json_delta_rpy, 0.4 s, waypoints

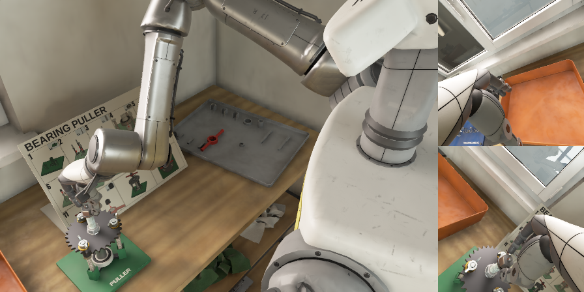R 594 13 217, 4 -3 -100, 100 -8 4, 19, tips 15 26 135, 16 73 135, 7 48 68, -11 46 60. L 595 375 342, 0 0 -100, -99 -11 0, 104, tips 9 10 133, 25 -112 135, 6 -113 135, -11 -113 131. Base. Camera 88 408 854, 33 -70 -63, -91 -42 0

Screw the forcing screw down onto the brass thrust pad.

{"right": {"position": {"x": -0.7, "y": -0.1, "z": -1.3}, "rotation": {"roll": 0.6, "pitch": 0.4, "yaw": 47.5}, "grip": 0.17, "thumb": {"thumb_x": 0.0, "thumb_y": 1.0, "thumb_z": 0.0}, "index": {"index_x": 0.0, "index_y": 0.3, "index_z": 0.0}, "middle": {"middle_x": 0.0, "middle_y": -1.4, "middle_z": 10.1}, "ring": {"ring_x": 0.1, "ring_y": -2.6, "ring_z": 9.5}}, "left": {"position": {"x": 0.2, "y": 0.2, "z": -0.1}, "rotation": {"roll": 0.1, "pitch": 0.0, "yaw": 0.0}}, "base": {"forward": -0.1, "left": 0.2, "turn_left": 0.0}}
